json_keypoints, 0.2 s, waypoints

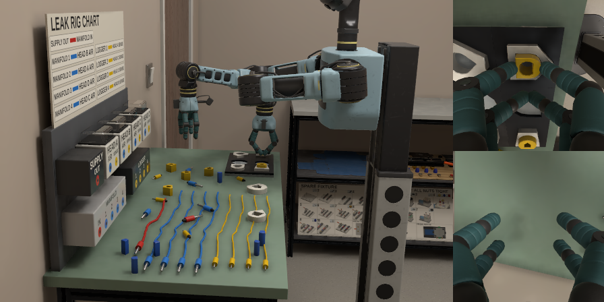R 574 -157 94, 0 0 -100, -33 94 0, 62, tips 19 -39 131, 19 39 131, -19 39 131, -19 -39 131. L 304 -137 40, 0 0 -100, -100 1 0, 22, tips 19 19 131, 19 -19 131, -19 -6 126, -19 6 126. Base. Camera 307 1785 542, 6 -97 -25, -100 -7 2
{"right": {"points": [574.4, -157.1, 214.0, 587.5, -195.4, 93.8, 560.2, -118.2, 94.1], "thumb": [18.6, -38.8, 131.3], "index": [18.6, 39.2, 131.0], "middle": [-18.6, 39.4, 131.0], "ring": [-18.6, -38.6, 130.7]}, "left": {"points": [303.1, -137.0, 159.7, 282.6, -136.5, 39.6, 324.7, -136.9, 39.8], "thumb": [19.1, 19.1, 130.7], "index": [18.6, -19.2, 130.7], "middle": [-18.6, -5.8, 126.4], "ring": [-18.6, 6.2, 126.4]}, "base": [0.0, 0.0, 0.000]}

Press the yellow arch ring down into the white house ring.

{"right": {"points": [574.6, -157.1, 213.9, 587.6, -195.5, 93.7, 560.3, -118.0, 94.1], "thumb": [18.6, -39.0, 131.3], "index": [18.6, 39.6, 130.9], "ring": [-18.6, -39.5, 130.7]}, "left": {"points": [303.9, -137.0, 158.1, 290.2, -136.6, 38.1, 318.8, -136.8, 38.2], "thumb": [18.1, 19.1, 130.6], "index": [18.6, -18.2, 130.7], "middle": [-18.6, -6.8, 126.4], "ring": [-18.6, 5.2, 126.4]}, "base": [-0.1, -0.1, 0.000]}
